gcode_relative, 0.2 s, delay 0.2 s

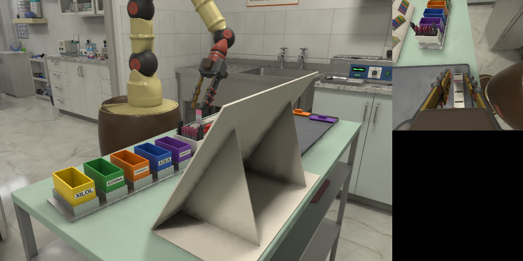R 353 -199 971, -19 -54 -82, -94 34 0, 38. Base. Camera 654 -1190 1226, -28 90 -32, 95 30 0

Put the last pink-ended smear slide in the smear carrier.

G91 G1 X-0.3 Y0.2 Z-1.3
